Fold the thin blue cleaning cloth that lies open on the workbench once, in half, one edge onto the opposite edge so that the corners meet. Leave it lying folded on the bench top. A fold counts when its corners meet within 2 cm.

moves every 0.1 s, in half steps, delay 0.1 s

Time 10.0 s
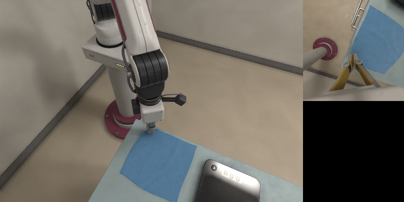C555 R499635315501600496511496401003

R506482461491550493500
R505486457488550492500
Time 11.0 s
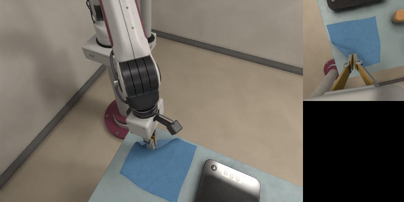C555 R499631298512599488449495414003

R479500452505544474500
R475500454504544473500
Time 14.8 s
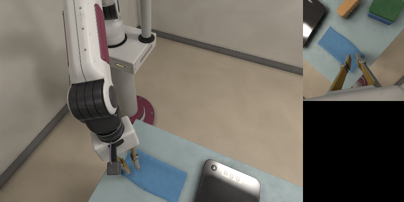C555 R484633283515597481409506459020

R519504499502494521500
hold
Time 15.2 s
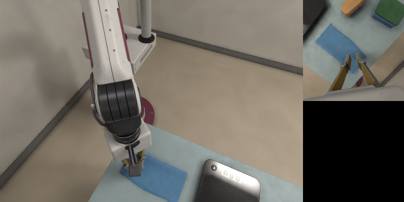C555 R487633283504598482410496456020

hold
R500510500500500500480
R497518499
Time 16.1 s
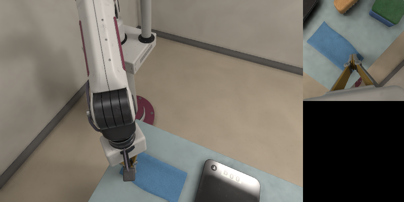C555 R481638281503598483410495456000

R463506489
R478508494
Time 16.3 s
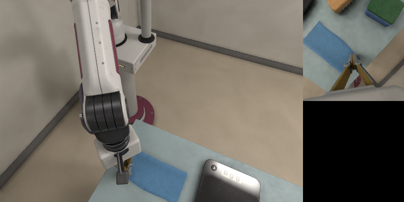C555 R479638280503598483410495456000

R490512497
R497512499
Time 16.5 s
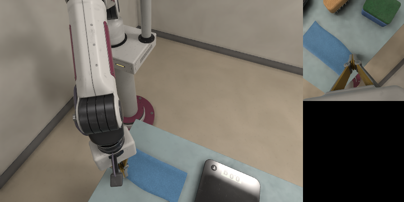C555 R476639280503598483410495456000

R500510500
R500506500
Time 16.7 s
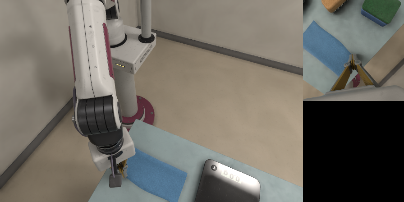C555 R476640280503598483410495456000

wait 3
R500504500
R500496500
R500484504
R498468522
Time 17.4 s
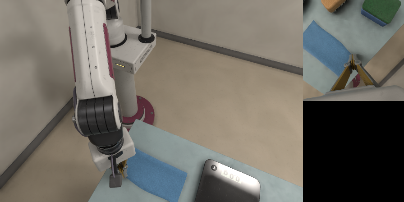C555 R476640280503598483410495456000

R498454539
R498460539
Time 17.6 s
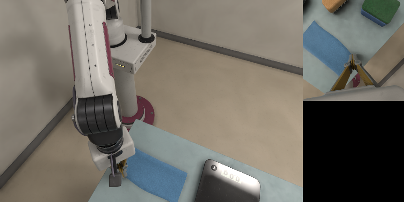C555 R476637281503598483410495456000

hold
R499488513
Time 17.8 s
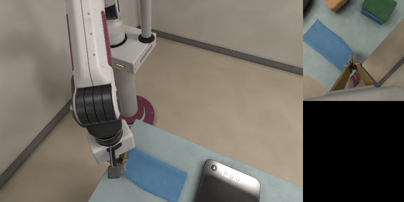C555 R476634284503598482410495456000

R500496504
hold
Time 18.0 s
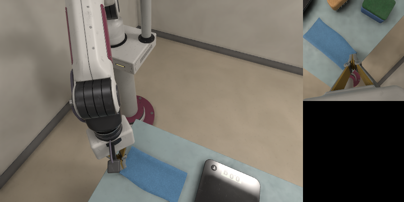C555 R476633285503598482410495456000

hold
R499482509500500500540
R497462520500500500540
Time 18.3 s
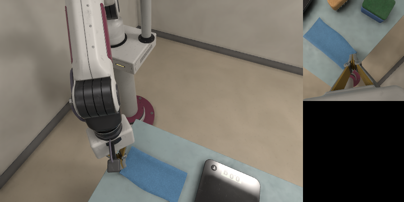C555 R476633285503598482410495456000

R494438539500500500540
R491426553500500500540
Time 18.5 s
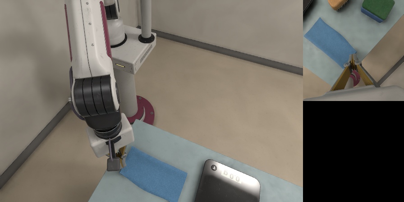C555 R475631286503598482410495456000

R489418565500500500540
R488418572500500500526
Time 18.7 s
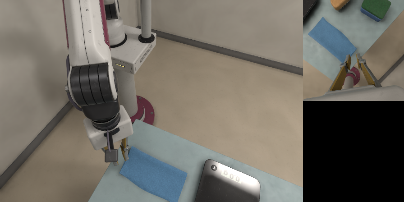C555 R475625291503598482410495456047

R489426569
R491438559
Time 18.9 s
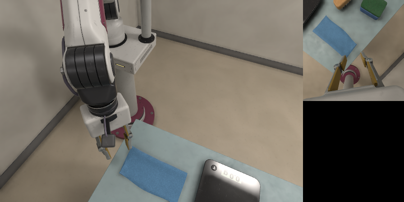C555 R474620295503598482410495456060

R495460541
hold
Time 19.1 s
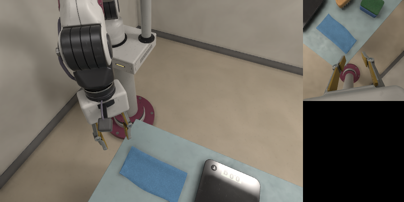C555 R473614301503598481410494456060

hold
hold
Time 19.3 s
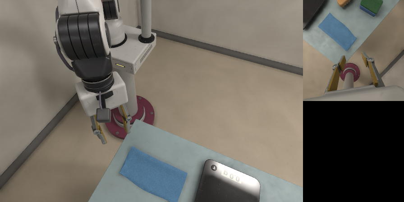C555 R473612302503598482410495456060

hold
hold
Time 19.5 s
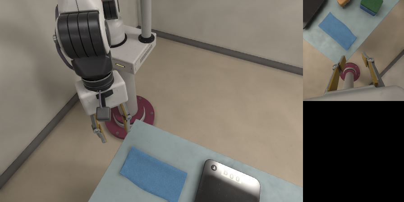C555 R473612303503598482410495456060

hold
hold
